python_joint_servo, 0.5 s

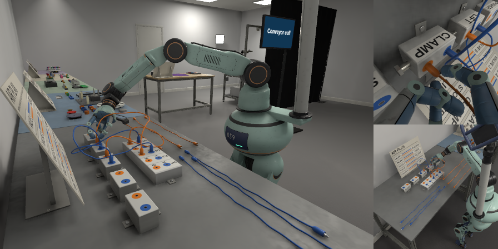R joints 31 63 60 68 68 -123, 656 -173 77, 48 67 -56, 34 45 83, 27, tips 0 29 103, 15 9 146, -15 8 146. Torso joints 286. Base. Camera 827 714 390, -53 -79 -30, -83 55 1
arm.servo_j([0.544, 1.102, 1.050, 1.181, 1.189, -2.145])
arm.gripper.move(0.027)
arm.move_thumb(0.000, 0.029, 0.103)
arm.move_index(0.015, 0.009, 0.146)
arm.move_middle(-0.015, 0.008, 0.146)
torso.move(0.286)
base.move(0.000, 0.000, 0.000)

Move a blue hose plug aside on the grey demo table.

arm.servo_j([0.608, 0.937, 1.099, 1.119, 1.289, -2.055])
arm.gripper.move(0.026)
arm.move_thumb(0.000, 0.028, 0.102)
